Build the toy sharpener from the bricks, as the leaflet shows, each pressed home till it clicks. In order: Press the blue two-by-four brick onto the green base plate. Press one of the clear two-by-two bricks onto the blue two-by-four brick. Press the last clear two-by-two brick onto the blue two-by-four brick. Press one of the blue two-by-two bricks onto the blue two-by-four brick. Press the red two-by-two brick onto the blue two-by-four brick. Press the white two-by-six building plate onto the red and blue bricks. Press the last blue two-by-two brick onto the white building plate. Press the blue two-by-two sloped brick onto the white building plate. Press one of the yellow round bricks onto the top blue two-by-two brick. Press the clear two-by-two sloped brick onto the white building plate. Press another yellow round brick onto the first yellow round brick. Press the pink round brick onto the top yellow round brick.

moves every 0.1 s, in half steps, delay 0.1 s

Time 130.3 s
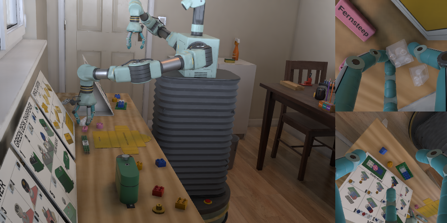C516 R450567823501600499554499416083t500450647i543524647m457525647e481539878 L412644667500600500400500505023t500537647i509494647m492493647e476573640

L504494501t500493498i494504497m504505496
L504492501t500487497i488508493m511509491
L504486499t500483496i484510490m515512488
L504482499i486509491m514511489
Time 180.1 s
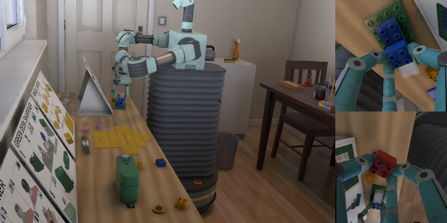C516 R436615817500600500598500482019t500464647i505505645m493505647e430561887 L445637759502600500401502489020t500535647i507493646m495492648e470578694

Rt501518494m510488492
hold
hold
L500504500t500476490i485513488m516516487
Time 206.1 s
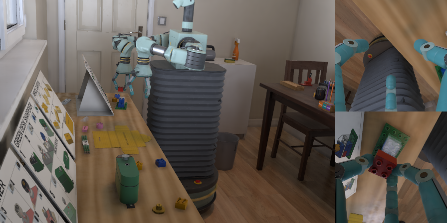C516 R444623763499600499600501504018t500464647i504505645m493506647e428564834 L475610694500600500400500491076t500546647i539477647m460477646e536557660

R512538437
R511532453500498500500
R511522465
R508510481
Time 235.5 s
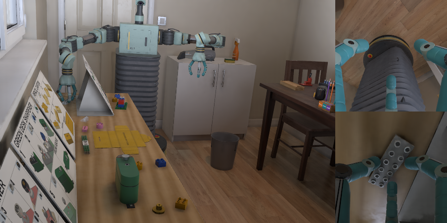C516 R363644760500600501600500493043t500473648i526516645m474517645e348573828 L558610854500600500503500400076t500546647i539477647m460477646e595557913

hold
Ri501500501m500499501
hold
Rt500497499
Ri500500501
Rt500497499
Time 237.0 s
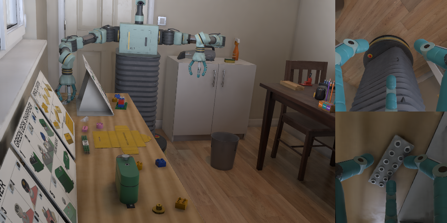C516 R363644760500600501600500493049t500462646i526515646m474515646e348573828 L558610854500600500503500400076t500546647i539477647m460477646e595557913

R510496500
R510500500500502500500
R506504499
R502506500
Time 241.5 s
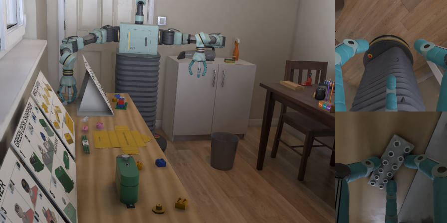C516 R365645760500600500600500492042t500473647i526515647m474516646e349574827 L558610854500600500503500400076t500546647i539477647m460477646e595557913

Rt500502500m499498501
Rt500503500
Rt500504500i499499500m498497501
Rt500505500i499499501m497497501
hold
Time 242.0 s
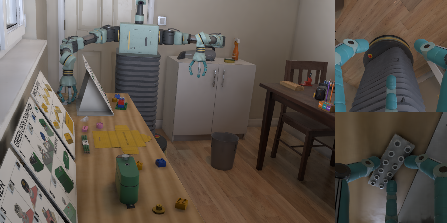C516 R365645760500600500600500493042t500473647i526516646m474515647e349574827 L558610854500600500503500400076t500546647i539477647m460477646e595557913

hold
R500506502t500500499i500499500m500499500
R500504502t500500498
R500502502t500501497i500498499m499499499
R499498504i500498499
R499494504t500503499m498499500
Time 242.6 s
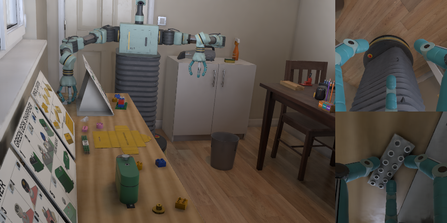C516 R365645759500600501600500493042t500473645i526515646m474515646e350574827 L558610854500600500503500400076t500546647i539477647m460477646e595557913

R499492504t500504501m498499501
R499490504
R499490504t500500502i500501501m501500501
Rm502500500
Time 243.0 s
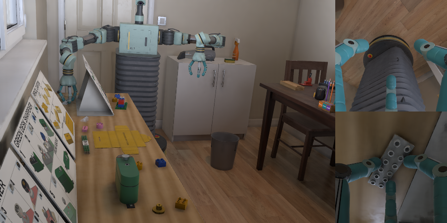C516 R365644760500600501600500493041t500475646i526514646m472515647e349574828 L558610854500600500503500400076t500546647i539477647m460477646e595557913

Rt500498501
Rt500499500
Rt500500499
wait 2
R500492502m499500500
R500488502
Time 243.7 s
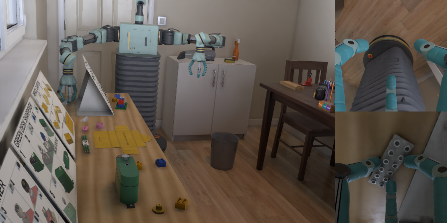C516 R365644760500600501600500493042t500474646i526516647m474515647e349573828 L558610854500600500503500400076t500546647i539477647m460477646e595557913

R498482500
R494480499
R486478497
R481478494
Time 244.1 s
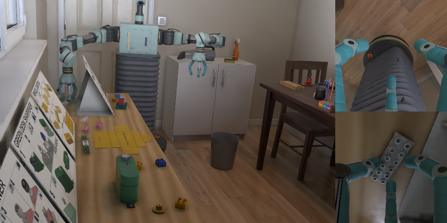C516 R364641759500600501600500493042t500474646i526516647m473515647e348572828 L558610854500600500503500400076t500546647i539477647m460477646e595557913

R475480491
R477482491
R481486492
R487488495
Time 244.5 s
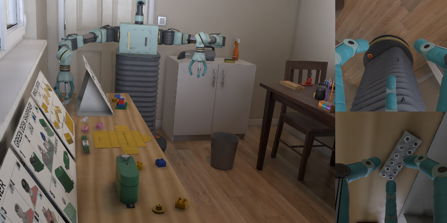C516 R360639758500600501600500493042t500474646i526516647m473515647e349570827 L558610854500600500503500400076t500546647i539477647m460477646e595557913

R493492497
hold
hold
hold
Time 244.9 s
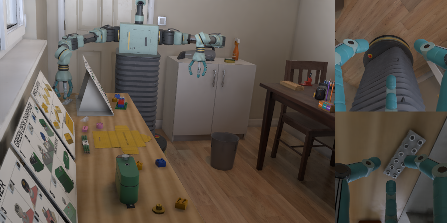C516 R359638757500600501600500493042t500474646i526516647m473515647e350570826 L558610854500600500503500400076t500546647i539477647m460477646e595557913

hold
Rt500492503i506503502m494504502
Rt500478505i521512504m480512504
Rt500458503i531518502m469518502
Rt500456498i537521497m464521497
Rt500469495m474515496
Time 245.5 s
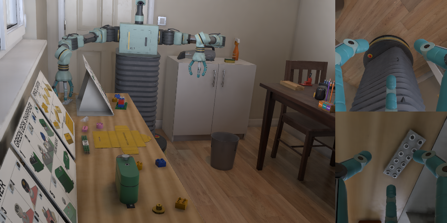C516 R359638757500600501600500493086t500450652i545526651m455526651e350570826 L558610854500600500503500400076t500546647i539477647m460477646e595557913

hold
Rt500495498
Rt500498499m498501499
hold
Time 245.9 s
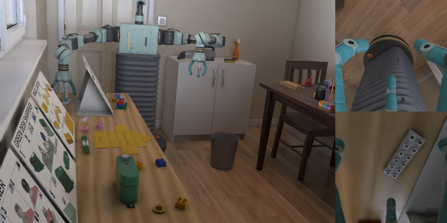C516 R359638757500600501600500493142t500419647i570540647m430540647e350570826 L558610854500600500503500400076t500546647i539477647m460477646e595557913

Rt500505500i496498500m503498500
Rt500513500i490494500m510494500
R500496502t500512500i490494500m510494500
Rt500509499i491495499m509495499
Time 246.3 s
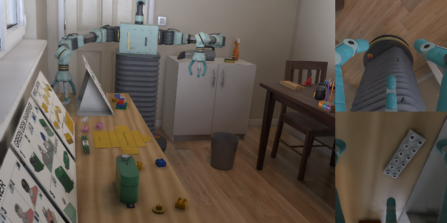C516 R359638757500600501600500493135t500425647i565538647m434538647e350570826 L558610854500600500503500400076t500546647i539477647m460477646e595557913

R502496502t500506500i491495500m509495500
R503498505t500505500i490494500m510494500
R505498505t500505500i489494500m510494500
R509502508t500506500i490494500m510494500
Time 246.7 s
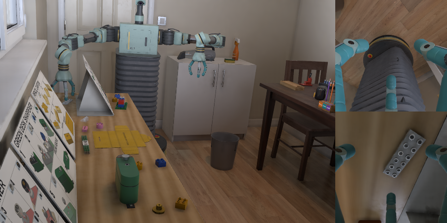C516 R359638757500600501600500493109t500436647i553531647m446531647e350570826 L558610854500600500503500400076t500546647i539477647m460477646e595557913

R511504508t500507500i490494500m510494500
R513506509t500508500i490494497m510494499
R515506509t500509500i490494494m510494495
R516508511t500509500i490494490m510494490
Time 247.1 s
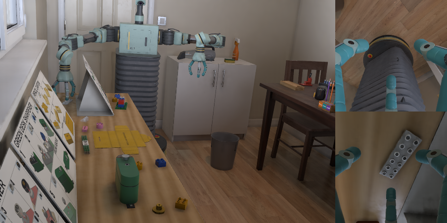C516 R361638758500600501600500493084t500444647i540523646m459524647e349570827 L558610854500600500503500400076t500546647i539477647m460477646e595557913

R516508511t500508500i494497493m510494487
R517508509t500512494i496498494m504498494
R515506509t500512490i497498495m503499495
R511504506t500511488
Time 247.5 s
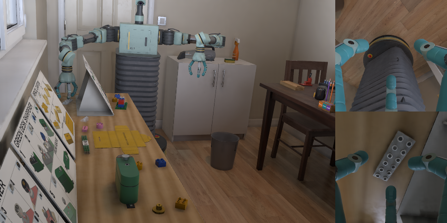C516 R364640759500600501600500493058t500456645i530517636m471516635e349571827 L558610854500600500503500400076t500546647i539477647m460477646e595557913

R507502505t500507495i497499498m503498497
Rt500503502i495497497m505497497
Rt500499502i500500499m500500501
Rt500500496i502501500m498501501
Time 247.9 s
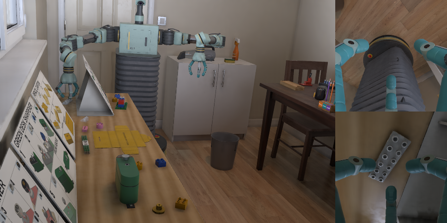C516 R365641760500600501600500493045t500468637i526515632m474515631e349572827 L558610854500600500503500400076t500546647i539477647m460477646e595557913

R500498502t500500495
Rt500501496i501501501
Rt500500499
R500500502
R499504504
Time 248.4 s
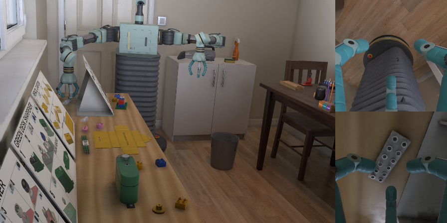C516 R365641760500600501600500493048t500468633i528516633m472516632e349572827 L558610854500600500503500400076t500546647i539477647m460477646e595557913

R499508504500498500500
R499514504
R499518504
R500520502
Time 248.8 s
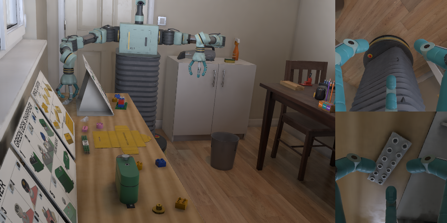C516 R365643760500600501600500494048t500468633i528516633m472516632e349573827 L558610854500600500503500400076t500546647i539477647m460477646e595557913

R500518502
R500516502
R500514502
R500512502
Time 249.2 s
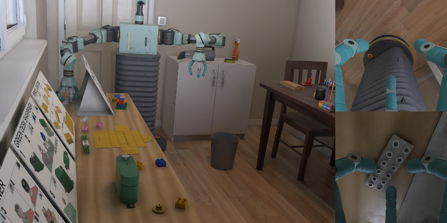C516 R365647760500600501600500494048t500468633i528516633m472516632e350575827 L558610854500600500503500400076t500546647i539477647m460477646e595557913

hold
R500502502
hold
R500498502
hold
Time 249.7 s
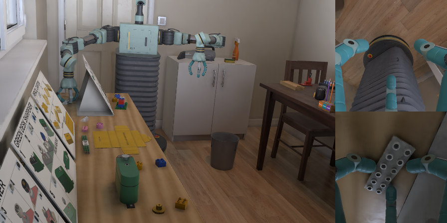C516 R365648760500600501600500494048t500468633i528516633m472516632e350576827 L558610854500600500503500400076t500546647i539477647m460477646e595557913

hold
R500498502
R500500502
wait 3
R500498502
R500500502
hold
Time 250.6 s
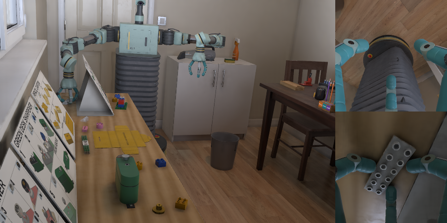C516 R365649760500600501600500494048t500468633i528516633m472516632e350576827 L558610854500600500503500400076t500546647i539477647m460477646e595557913

hold
hold
R500498502t500504500i496498500m504498500
Rt500505500i496497500
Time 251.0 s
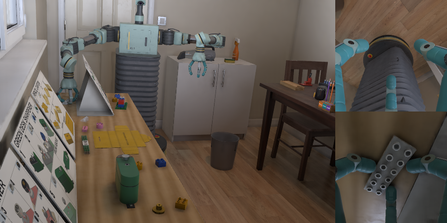C516 R365649760500600501600500494048t500468633i527516633m472516632e351576827 L558610854500600500503500400076t500546647i539477647m460477646e595557913

R502500502t500504500i496497500m504498500
Rt500497500i496497500m504497500
Rt500497500i496497500m504497500
Ri495497500m504497500
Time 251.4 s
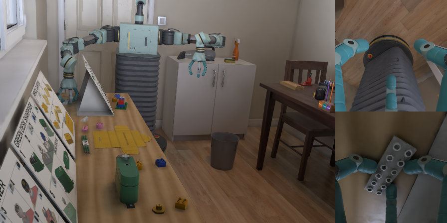C516 R366649760500600501600500494041t500469633i523514633m477514633e351576827 L558610854500600500503500400076t500546647i539477647m460477646e595557913

Ri495497500m504497500
Ri495497500m504497500
Ri495497500m504497500
Ri495497500m504497500
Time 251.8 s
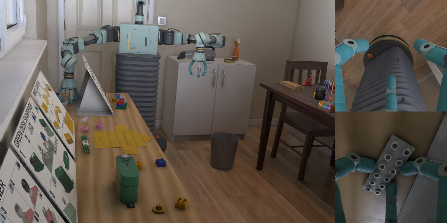C516 R366649760500600501600500494035t500467633i519511633m481511633e351576827 L558610854500600500503500400076t500546647i539477647m460477646e595557913

Ri495497499m505497499
Ri495496499
Ri495496499m501499499
hold
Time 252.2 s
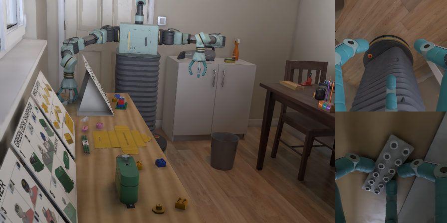C516 R366649760500600501600500494030t500466633i514510633m484510633e351576827 L558610854500600500503500400076t500546647i539477647m460477646e595557913

Ri495496499
hold
Ri495495499
Ri495495499
Ri495495499
Rt500502500i495495499
Ri495495498
R496500501i495494498
R496496501i495494498
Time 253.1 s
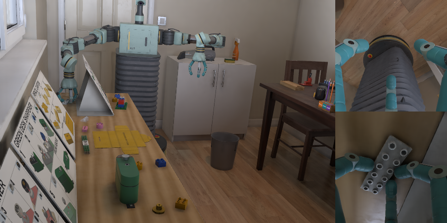C516 R366649760500600501600500494028t500465634i510508634m484510632e351576827 L558610854500600500503500400076t500546647i539477647m460477646e595557913

R496490501i495494498
R495486503i498496498
R495484503t500506499i496495495m503498498
Rt500506498i496494494m504497497
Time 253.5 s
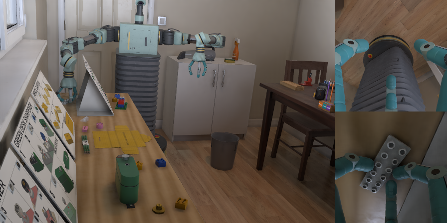C516 R365647760500600501600500494026t500465634i507507634m484509632e350575827 L558610853500600500503500400076t500546647i539477647m460477646e595557913

Rt500506498m504498498
Ri497494496
hold
hold
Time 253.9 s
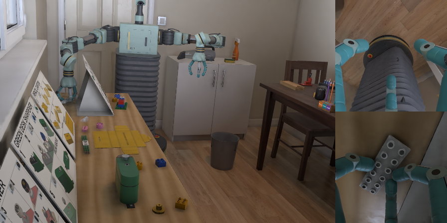C516 R365647760500600501600500494022t500465635i506507632m488507630e350575827 L558610854500600500503500400076t500546647i539477647m460477646e595557913

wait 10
R500494502
R500490502
R495488505
R490490508500500502500
R481494513501500504500
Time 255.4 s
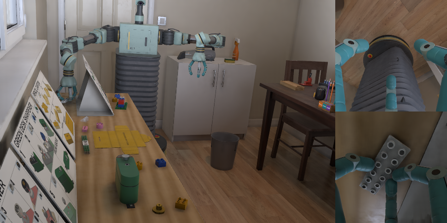C516 R365646760500600501600500494022t500465635i506507632m488507630e350574827 L558610854500600500503500400076t500546647i539477647m460477646e595557913

R477498516503500507500
R472500517502500509500
R472500519502500509500
R472500519502500509500
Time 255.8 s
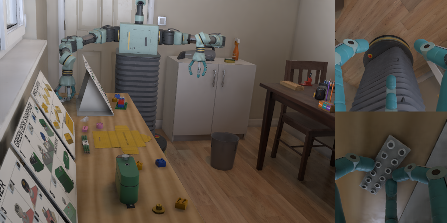C516 R362646762497600502600503494022t500465635i506507632m488507630e347574829 L558610854500600500503500400076t500546647i539477647m460477646e595557913

R472500519502500509500
R478504516503500507500
R486506511
R493510507502500502500
